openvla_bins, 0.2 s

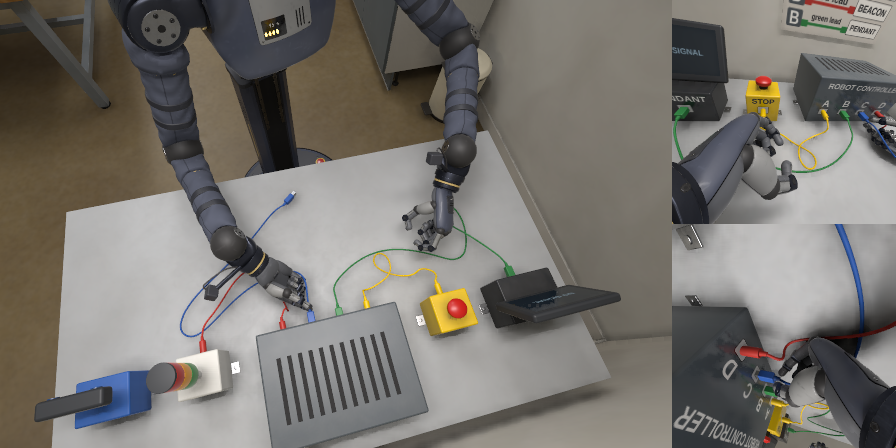R -67 185 767, 86 48 -17, -3 38 93, 2, tips 15 35 124, 16 61 125, 7 43 74, -10 40 66, -21 39 60. L 175 31 804, -66 53 54, -40 -85 34, 14, tips 17 -27 106, 17 -68 108, 6 -44 74, -10 -40 66, -21 -40 59. Base. Camera 826, 2 -38 -92

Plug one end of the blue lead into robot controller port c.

128 130 128 128 128 128 0 128 130 128 128 126 128 128 128 128 128 128 128 128 128 128 128 128 128 128 128 128 37 128 128 128 128 128 128 128 128 128 128 128 128 128 128 128 128 128 128
